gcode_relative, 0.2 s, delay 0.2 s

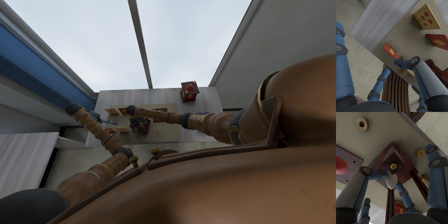R 528 98 838, 0 0 -100, 45 89 0, 36, tips 0 -29 178, 121 0 175, 0 27 178, -122 0 174. L 576 397 970, 0 0 -100, 95 -31 0, 24, tips 0 22 179, 145 0 158, 0 -21 179, -145 0 158. Camera 95 -20 1847, 41 -15 -90, -35 -94 0

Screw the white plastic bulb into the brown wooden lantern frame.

T1 G91 G1 X0.2 Y-0.9 Z-0.4 A0.0 B-0.1 C2.5 S40.2
T1 M100 (thumb) 0.0 -1.4 0.7
T1 M100 (index) 7.3 0.0 -5.7
T1 M100 (middle) 0.1 1.0 0.0
T1 M100 (ring) -4.6 0.0 -3.0
T2 G91 G1 X0.0 Y0.0 Z0.0 A0.0 B0.0 C0.0 S23.0
